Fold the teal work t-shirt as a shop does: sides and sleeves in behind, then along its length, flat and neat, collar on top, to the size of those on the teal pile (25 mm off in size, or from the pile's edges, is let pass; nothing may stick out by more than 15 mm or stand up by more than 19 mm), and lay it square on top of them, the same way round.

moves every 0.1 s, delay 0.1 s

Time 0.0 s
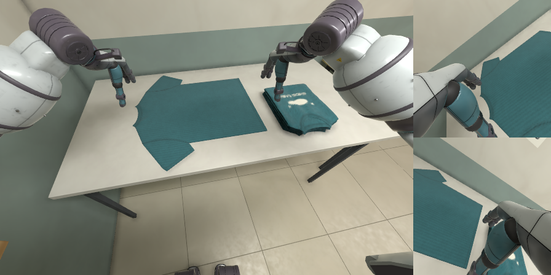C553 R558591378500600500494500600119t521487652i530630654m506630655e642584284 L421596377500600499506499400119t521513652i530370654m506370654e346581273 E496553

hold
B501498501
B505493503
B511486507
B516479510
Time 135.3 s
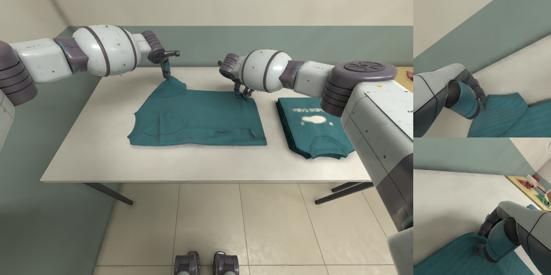C556 R548657428501600501591499541017t522541652i530576654m506580654e588567328 L443636443500600503516503401000t521445651i529430654m506433653e384551324 E500556

R498502499t500502500
R498502499
R498502499t500501500i500499500
R498502499t500501500i500498500m500499500
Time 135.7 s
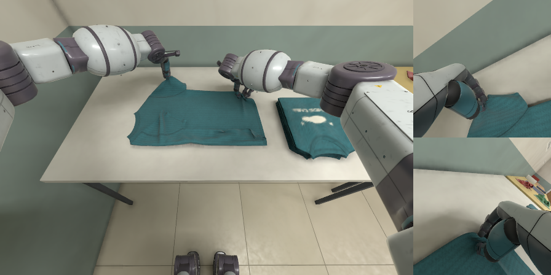C556 R547657427501600501591499541012t522544652i530574653m506578654e588567328 L443636443500600503516503401000t521445651i529430654m506433653e384551324 E500556

R498502499m500498500
R498502499
Rt500501500i500499500
Ri500499500m500499500
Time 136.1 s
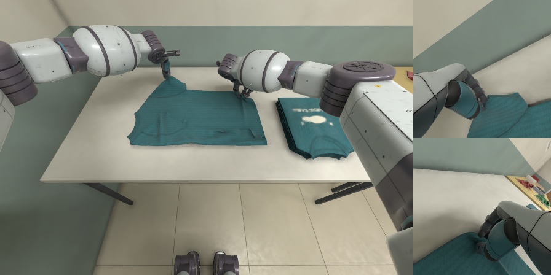C556 R546657427501600501591498541009t522545652i530573653m506576654e587567328 L443636443500600503516503401000t521445651i529430654m506433653e384551324 E500556

hold
Ri500499500m500499500
Rt500501500i500499500
Rm500499500
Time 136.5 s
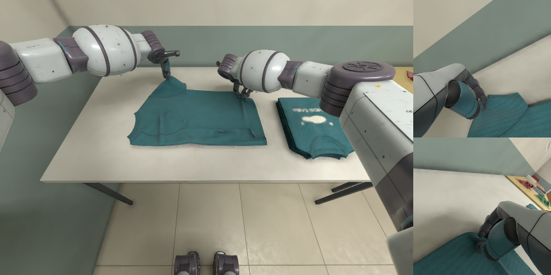C556 R546657427501600500591498541007t522546652i530572653m506575653e587567328 L443636443500600503516503401000t521445651i529430654m506433653e384551324 E500556

Ri500499500
Rm500499500
Rt500501500i500498500
Rm500499500
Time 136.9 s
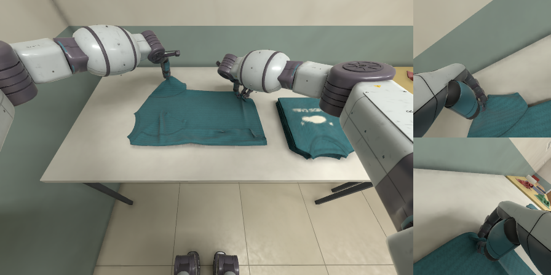C556 R546657427501600500591499541006t522546652i530571653m506575653e587567328 L443636443500600503516503401000t521445651i529430654m506433653e384551324 E500556

hold
Rt500502500m500499500
Ri500499500
hold
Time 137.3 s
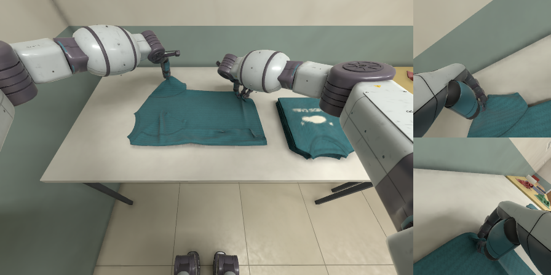C556 R546657427501600500591499541004t522547652i530570654m506574653e587567328 L443636443500600503516503401000t521445651i529430654m506433653e384551324 E500556

Ri500498499m500499500
Rm500498500
Rt500502499
Ri500499500
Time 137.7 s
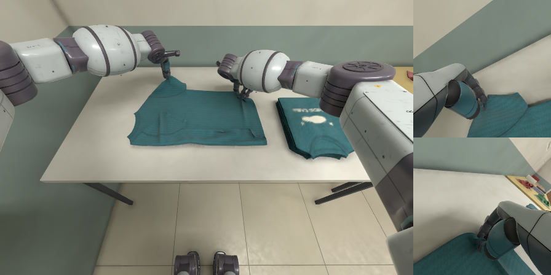C556 R546657427501600500591499541003t522548652i530569653m506572653e587567328 L443636443500600503516503401000t521445651i529430654m506433653e384551324 E500556

hold
R501502500
hold
hold
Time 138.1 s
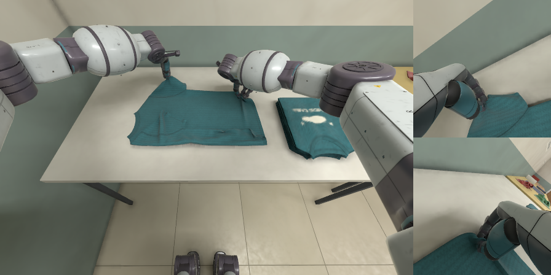C556 R546657427501600500591499541003t522548651i530569653m506572653e587567328 L443636443500600503516503401000t521445651i529430654m506433653e384551324 E500556

hold
hold
hold
hold
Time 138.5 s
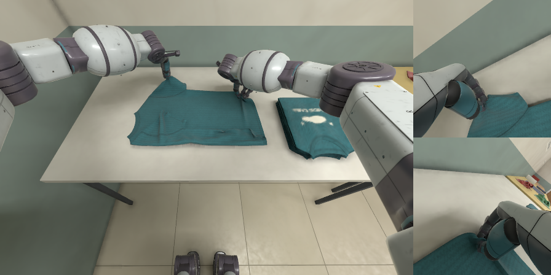C556 R546657427501600501591499541003t522548651i530569653m506572653e587567328 L443636443500600503516503401000t521445651i529430654m506433653e384551324 E500556

hold
hold
hold
hold
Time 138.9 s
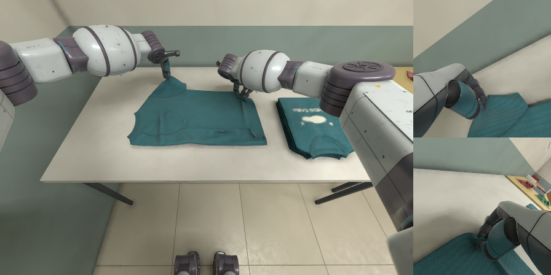C556 R546657427501600501591499541003t522548651i530569653m506572653e587567328 L443636443500600503516503401000t521445651i529430654m506433653e384551324 E500556

hold
hold
hold
hold
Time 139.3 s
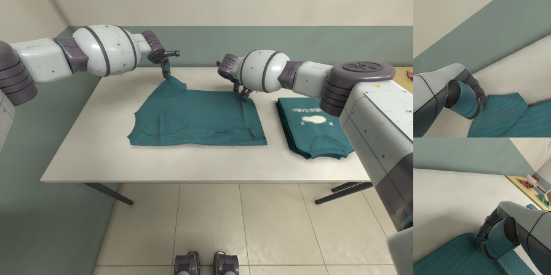C556 R546657427501600501591499541003t522548651i530569653m506572653e587567328 L443636443500600503516503401000t521445651i529430654m506433653e384551324 E500556

hold
hold
hold
hold
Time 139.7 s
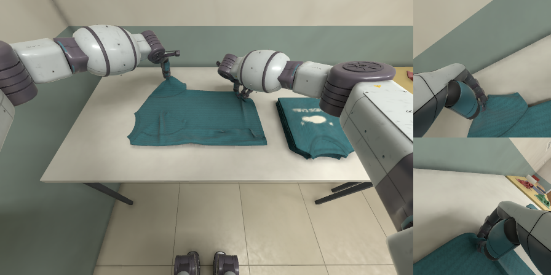C556 R546657427501600501591499541003t522548651i530569653m506572653e587567328 L443636443500600503516503401000t521445651i529430654m506433653e384551324 E500556

hold
hold
hold
hold
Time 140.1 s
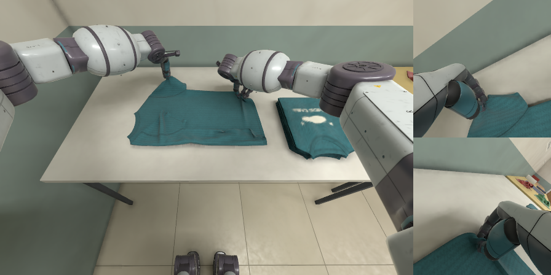C556 R546657427501600501591499541003t522548651i530569653m506572653e587567328 L443636443500600503516503401000t521445651i529430654m506433653e384551324 E500556

hold
hold
hold
hold
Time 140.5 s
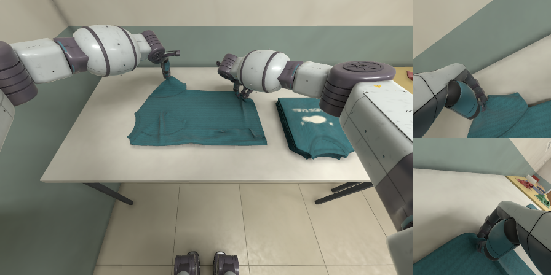C556 R546657427501600501591499541003t522548651i530569653m506572653e587567328 L443636443500600503516503401000t521445651i529430654m506433653e384551324 E500556

hold
hold
hold
hold
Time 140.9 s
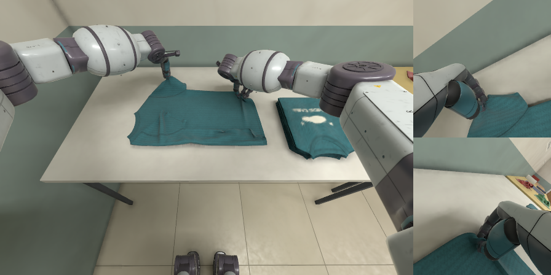C556 R546657427501600501591499541003t522548651i530569653m506572653e587567328 L443636443500600503516503401000t521445651i529430654m506433653e384551324 E500556

hold
hold
hold
hold
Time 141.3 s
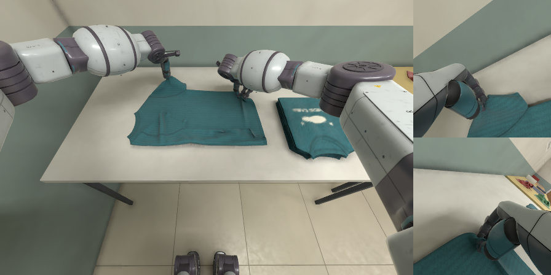C556 R546657427501600501591499541003t522548651i530569653m506572653e587567328 L443636443500600503516503401000t521445651i529430654m506433653e384551324 E500556

hold
hold
hold
hold
